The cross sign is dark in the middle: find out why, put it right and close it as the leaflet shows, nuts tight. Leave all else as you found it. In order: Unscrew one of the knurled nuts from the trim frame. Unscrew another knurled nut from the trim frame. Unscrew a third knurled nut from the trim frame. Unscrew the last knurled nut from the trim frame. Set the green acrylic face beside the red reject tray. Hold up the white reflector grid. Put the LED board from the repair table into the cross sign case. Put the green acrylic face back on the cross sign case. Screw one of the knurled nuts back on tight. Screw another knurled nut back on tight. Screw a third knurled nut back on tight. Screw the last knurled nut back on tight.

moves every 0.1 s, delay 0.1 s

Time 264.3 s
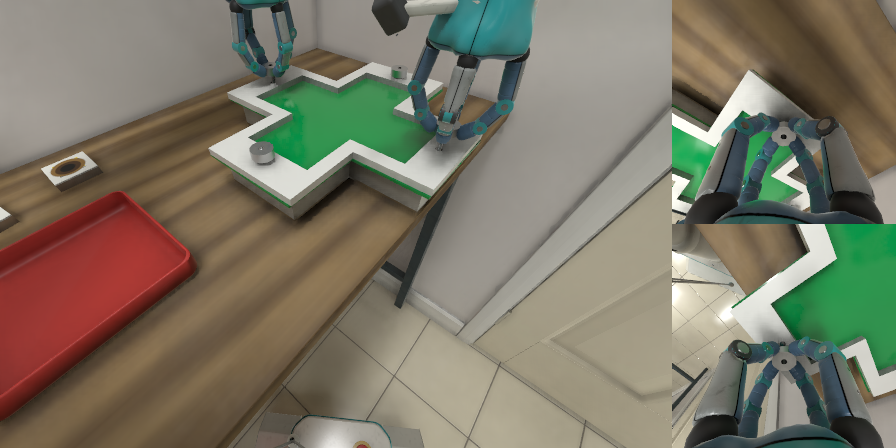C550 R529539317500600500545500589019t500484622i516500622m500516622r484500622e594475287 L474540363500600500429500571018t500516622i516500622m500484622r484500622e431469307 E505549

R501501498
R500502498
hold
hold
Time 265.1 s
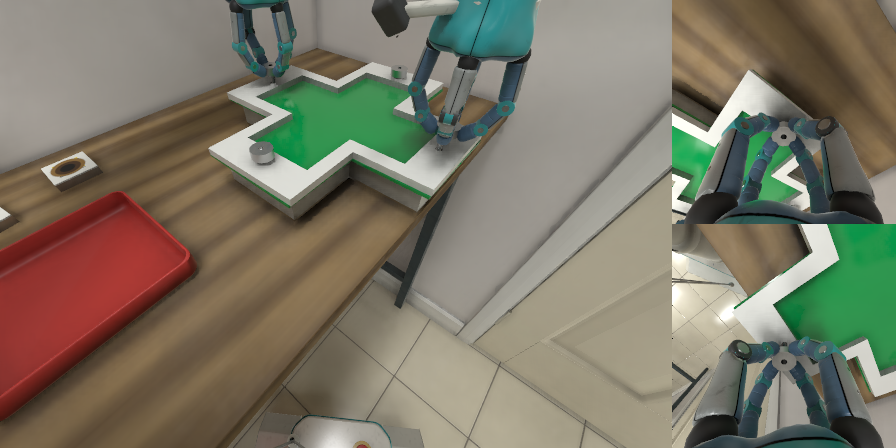C550 R529539317500600500545500589019t500484622i516500622m500516622r484500622e594475287 L474540363500600500429500571018t500516622i516500622m500484622r484500622e431469307 E505549

hold
R498499499
R498498500
R497499500
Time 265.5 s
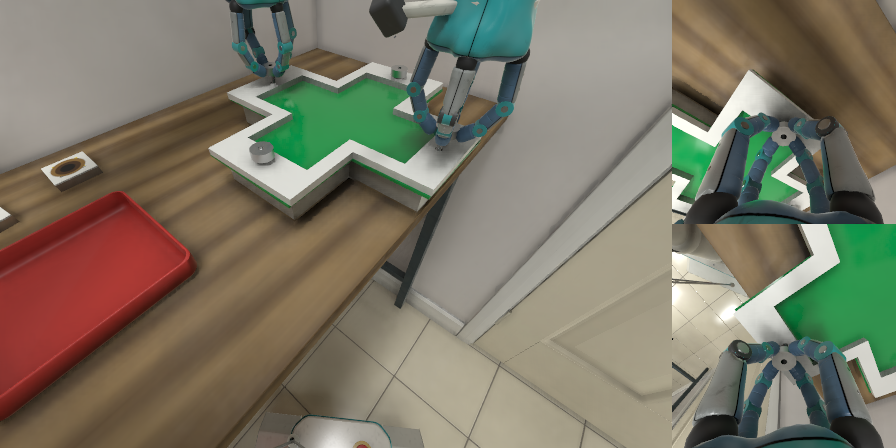C550 R528539317500600500545500589019t500484622i516500622m500516622r484500622e593475287 L474540363500600500429500571018t500516622i516500622m500484622r484500622e431469307 E505549

R499500500
R500501500
R500502499
R499502499
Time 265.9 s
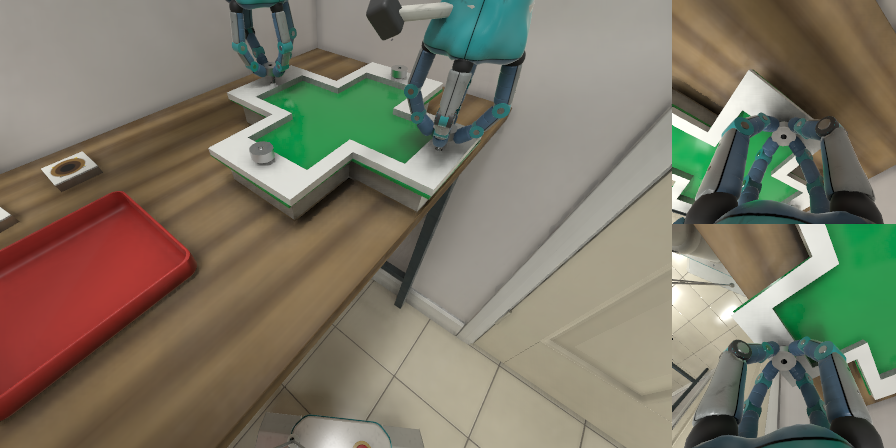C550 R528540317500600500545500589019t500484622i516500622m500516622r484500622e593476287 L474540363500600500429500571018t500516622i516500622m500484622r484500622e431469307 E505549

R500502499
R500502499
R500502499
R500502499
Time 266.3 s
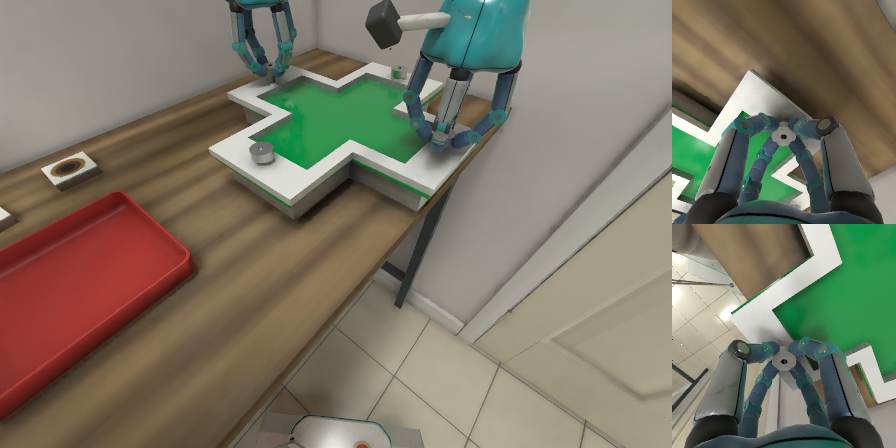C550 R528541317500600500545500589019t500484622i516500622m500516622r484500622e593477287 L474540363500600500429500571018t500516622i516500622m500484622r484500622e431469307 E505549

R500502499501500500500
R500502499
R500503499
hold
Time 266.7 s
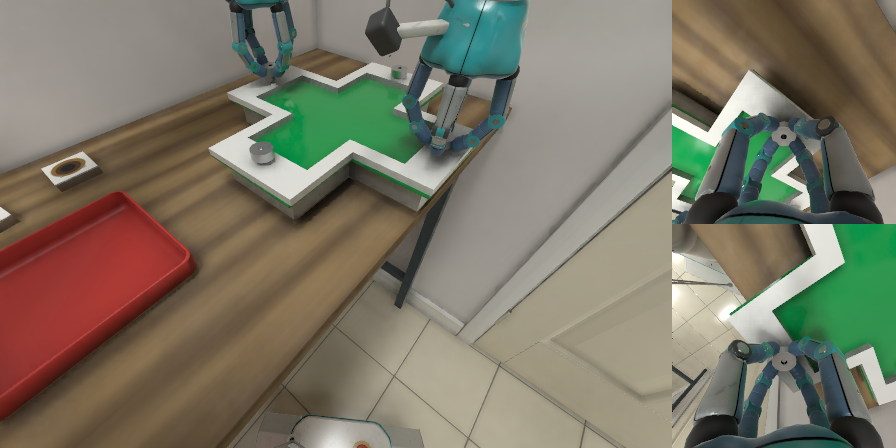C550 R528542317500600501545499589019t500484622i516500622m500516622r484500622e593477287 L474540363500600500429500571018t500516622i516500622m500484622r484500622e431469307 E505549

R500503499
hold
hold
R500502499
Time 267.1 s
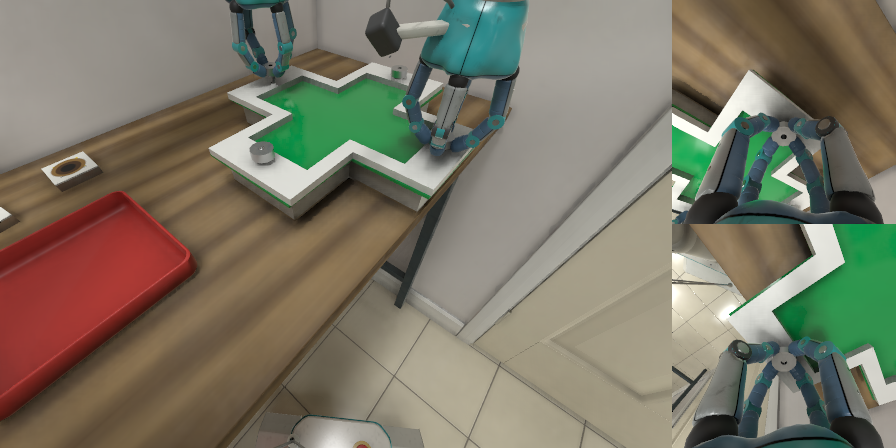C550 R528542317500600501545499589019t500484622i516500622m500516621r484500622e593477287 L474540363500600500429500571018t500516622i516500622m500484622r484500622e431469307 E505549

R500502498
R500499499
hold
hold
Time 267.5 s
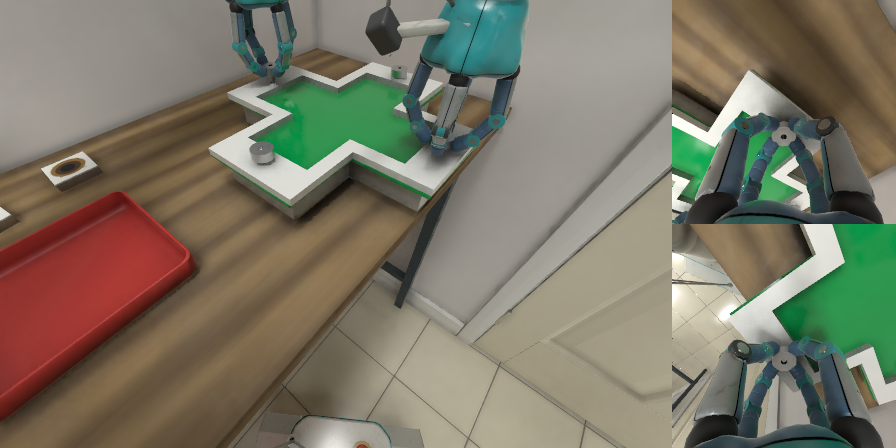C550 R528542317500600501545500589019t500484622i516500622m500516622r484500622e593477287 L474540363500600500429500571018t500516622i516500622m500484622r484500622e431469307 E505549

hold
hold
L500500499
R500499499500501500500m499484492r518501489 L500501500500501500500
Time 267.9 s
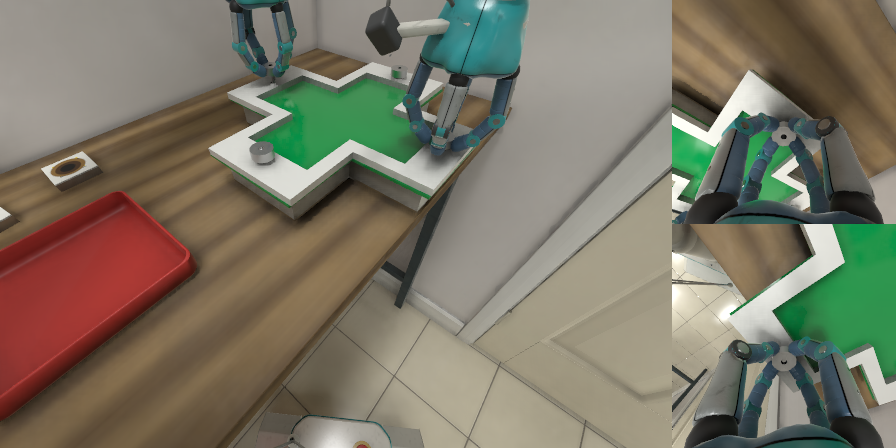C550 R528542317500600501545500589019t500484622i516500622m500516622r484500622e593477287 L474540363500600500429500571018t500516622i516500622m500484622r484500622e431469307 E505549

L500502500
R500499499500501500500 L500502499
R500499499500501500500 L500502499500501500500i483500491m501518490r515500492
R500499499500504500500 L500502500500505500500
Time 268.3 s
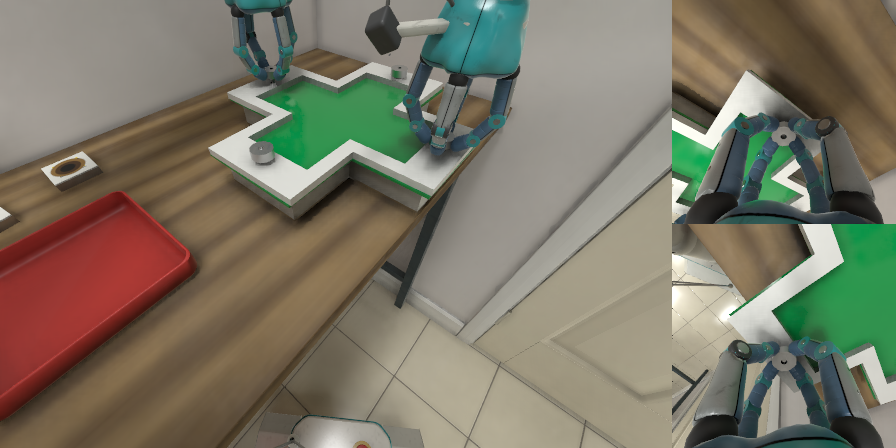C550 R528542317500600500546500589019t500484622i516500622m500516622r484500621e593477287 L475542363500600500430500571018t500516622i516500622m500484622r484500622e432470306 E505549

R500499499500522500500 L500500500501522500500
R500499500500541500500 L500500499501541500500
R500499500499550500500 L499500499500550500500
R500499499499552500500 L499500500500552500500
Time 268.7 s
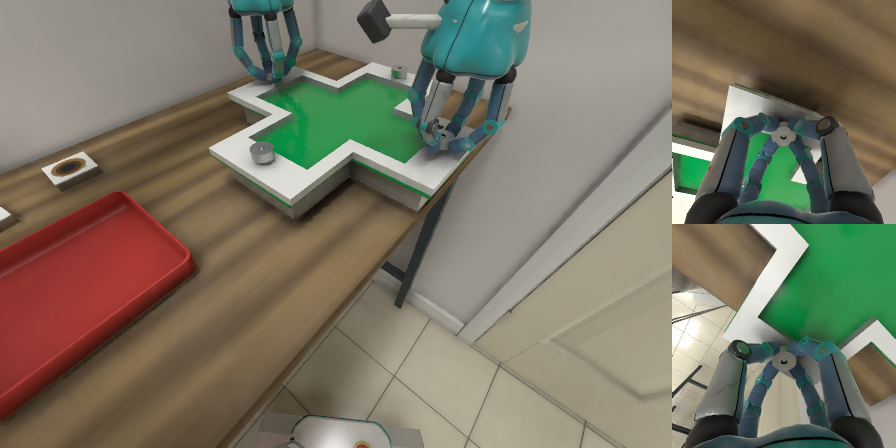C550 R528542317500600500583500556019t500484622i516500622m500516622r484500621e593479287 L475542363500600500473500596018t500516622i516500622m500484622r484500622e432470307 E505549

R500499499500552500500 L499500500500553500500
R500499499500552500500 L499500499501553500500
R500499499500552500500i482501490r518501490 L499500500501553500500
R500499499500552500500 L499500500500553500500
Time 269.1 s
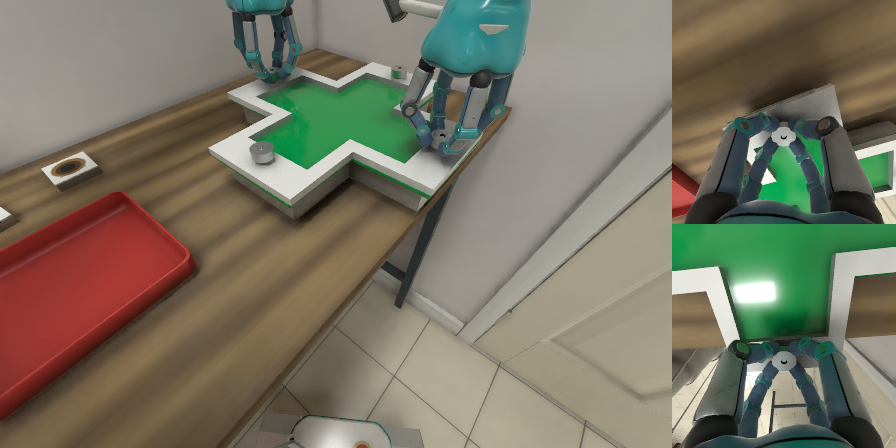C550 R528542317500600500598500482019t500484622i516500622m500516622r484500621e593481286 L475542363501600500548500588018t500516622i516500622m500484622r484500622e432471306 E505549

R500499499500552500500 L499500500500552501500
R500499499499552500500 L499500500501552500500
R500499499499552500500 L499500500501553500500
R501499499500552500500 L499500500500553500500
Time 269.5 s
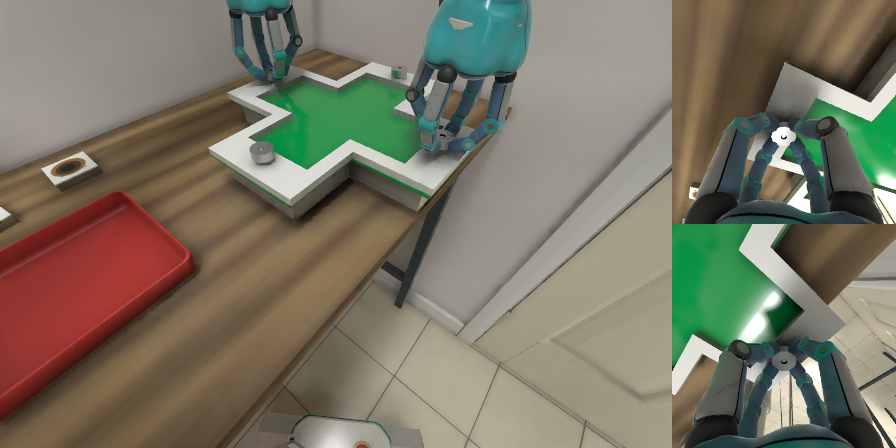C550 R528542317500600500558500419019t500484622i516500622m500516622r484500621e593485285 L475542363500600500595500530018t500516622i516500622m500484622r484500622e432471306 E505549

R501499499500552500500 L499500500500552500500
R500500499499552500500 L499500500500552500500
R500500499499552500500e498513496 L499500500501553500500
R501499499500552500500 L499500500501553500500
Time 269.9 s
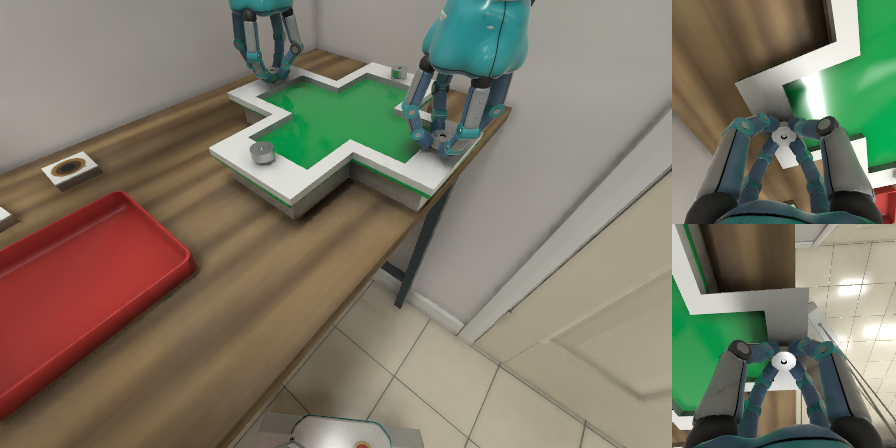C550 R528542317500600500485500401019t500484622i516500622m500516622r484500622e592489284 L475542363500600500589500455018t500516622i516500622m500484622r484500622e432472306 E505549

R501499499500552500500 L499500500501552500500
R501500499500552500500 L499499500500552500500
R501500499499552500500 L499499500500553500500
R501499499499552500500 L499500500501553500500
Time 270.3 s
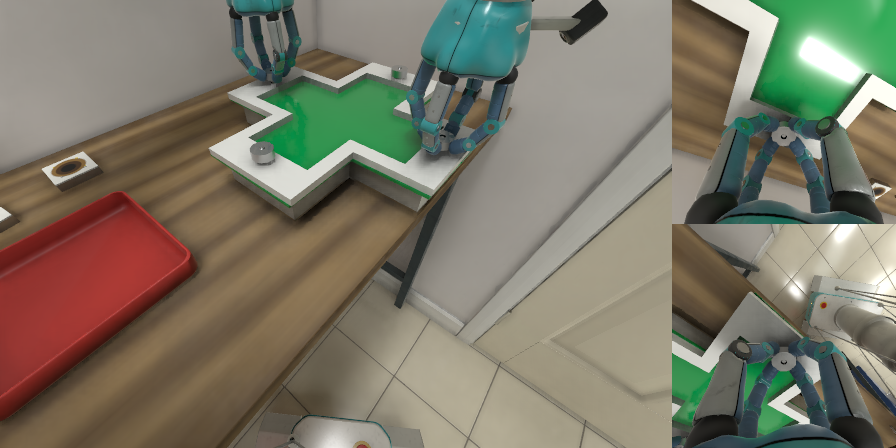C550 R528542317500600500421500439019t500484622i516500622m500516622r484500622e592493282 L475542363500600500533499406018t500516622i516500622m500484622r484500622e432472306 E505549

R501500499499552500500 L499499500501553500500
R501500499500549500500 L499499500500549500500
R501500499500531499500 L500499500500531501500
hold
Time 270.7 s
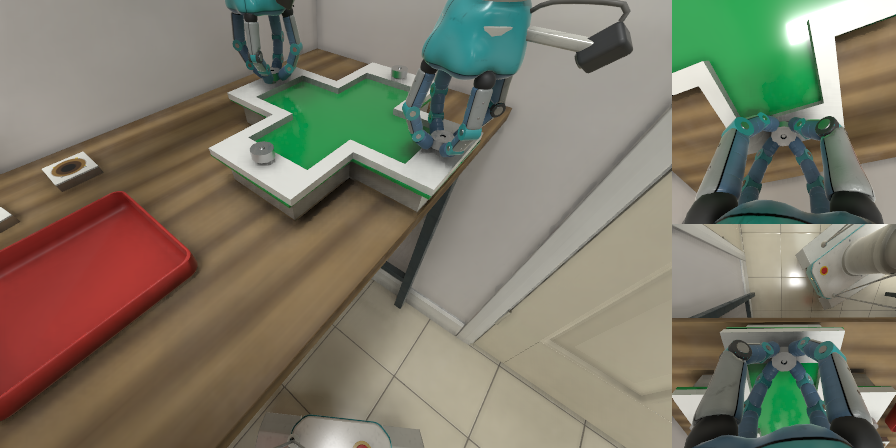C550 R528542317500600500400500499019t500484622i516500622m500517622r484500622e590497281 L475542363500600500470500405018t500516622i516500622m500484622r484500621e432472306 E505549

R501499499500502500500
hold
hold
R500499499t500507497i487501493m499487494r514501493 Lt500490495i487501493m501514493r511501495
R500498499500495500500t500503499i495500498m500496498r505500498 L499498500500496499500t500497499i495500498m500505498r504500499
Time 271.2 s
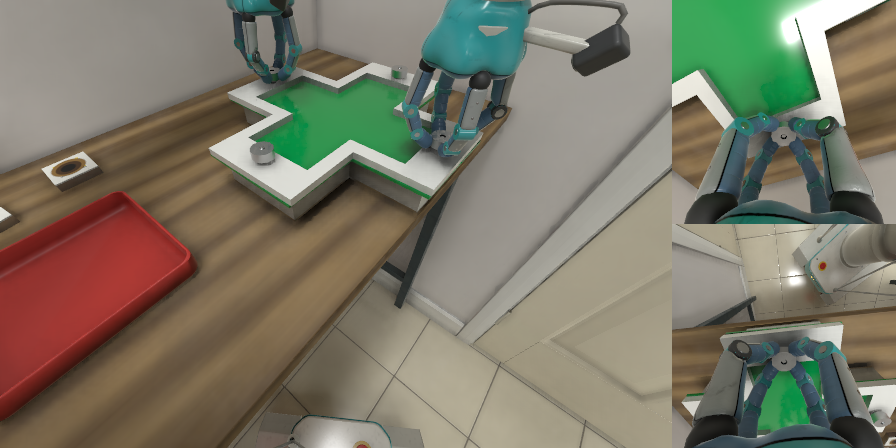C550 R528542317500600500400500501019t500484622i516500622m500517622r484500622e590498281 L475542363500600500468500405018t500516622i516500622m500484622r484500621e432472306 E505549

R500498499500476500500t500499500i501500500m500501500r499500500 L499498500500477499500t500501500i501500500m500499500r499500500
R500498500500456500500t500498500i502500500m500502500r498500500 L500498500500457500500t500502500i502500500m500498500r498500500
R499499500500447500500t500497500i503500500m500503500r497500500 L500498499500447501500t500503500i503500500m500497500r497500500
R499499499501445500500t500496500i504500500m500504500r497500500 L500499499500445500500t500504500i503500500m500496500r496500500
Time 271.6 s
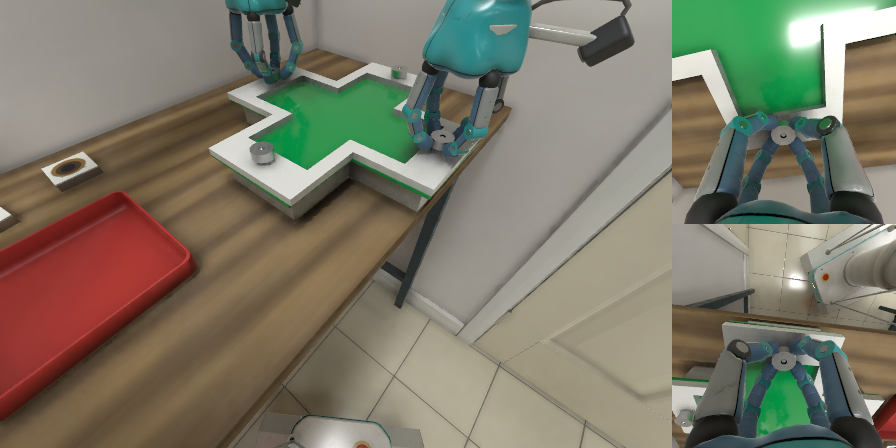C550 R528542317500600500409500459024t500482622i518500622m500519622r481500622e591494282 L475542363500600500510500401023t500519623i519500623m500482622r482500622e432472306 E505549

R500498499501445500500r497500500 L500499499501445500500t500506500i505500500m500494500r494500501
R500498499500445500500t500497500i503500500 L500498499500445500500
R500498500500446500500i503500500m500502500r498500500 L500498499500445500500
R500498500501446500500t500498501r498500501 L500499499500445500500
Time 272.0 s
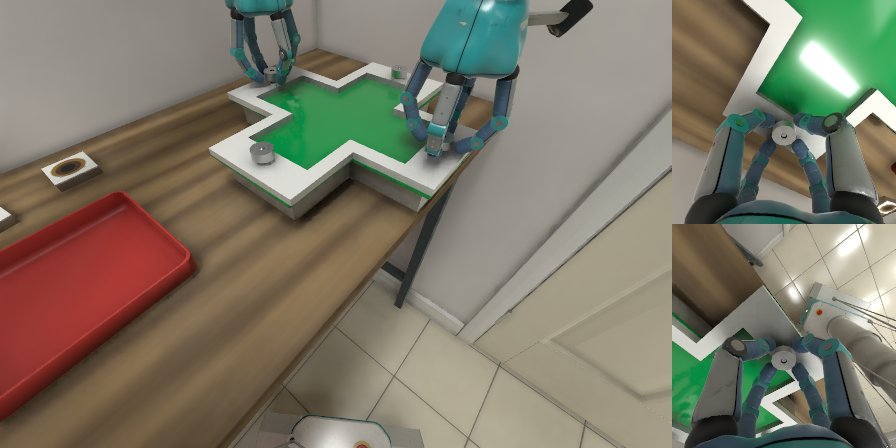C550 R528542317500600500467500406031t500478622i522500622m500522622r478500622e592489284 L474542363500600500579500439034t500524623i524500623m500476622r477500623e432472306 E505549

R500498499501445500500i502500501m500502501r498500501 L500499499500445500500
R499499498500445500500r498500501e501494502 L500498499500446500500
R499498499500445500500t500499500 L501498499500445500500r499500500
R500499500500446500500 L500498499500445500500
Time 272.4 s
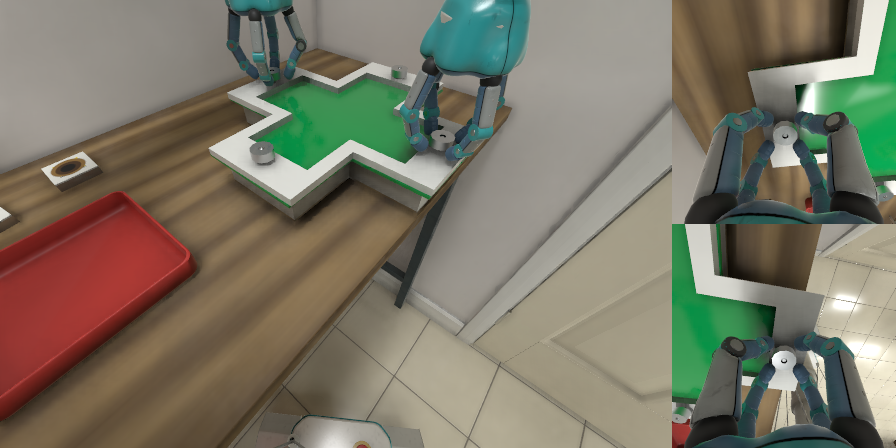C550 R528542317500600500546500411035t500476623i524500623m500524623r476500623e592485285 L475542363500600500599500516036t500525623i525500623m500475623r476500623e432472306 E505549

R500498500501446500500 L500498499500445500500
R500498499501445500500 L500499499500445500500
R500498499500445500500 L500499499500445500500
R500499499500445500500 L500498499500446500500
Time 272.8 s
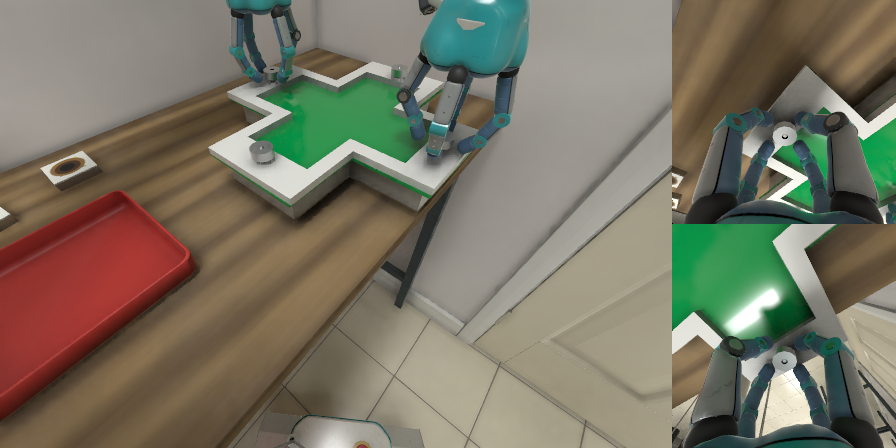C550 R528542317500600500596500472036t500475623i524500623m500525623r476500623e593481286 L475542363500600500556500583036t500525623i525500623m500475623r475500623e432471306 E505549

R500499499500446500500 L500498499500446500500
R500498499500446500500 L500498499500445500500
R500498500501445500500 L500499499500445500500
R500499499501445500500 L499499499500445500500
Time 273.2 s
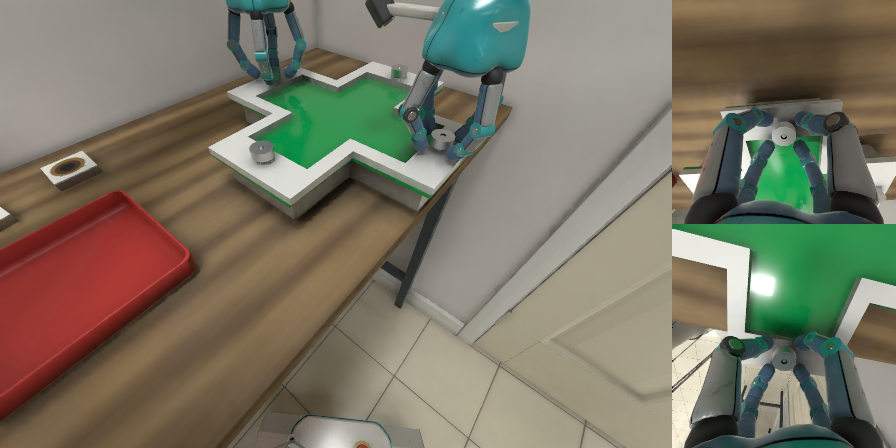C550 R528541317500600500587500549036t500475623i524500623m500525623r476500623e593478287 L475542363500600500479500598036t500525623i525500623m500475623r475500623e431471306 E505549

R500499499500445500500 L500498499500445500500
R500498499500445500500 L500498499500445500500
R500498499500446500500 L500498499499445500500
R500498499501449500500 L500498499499449500500
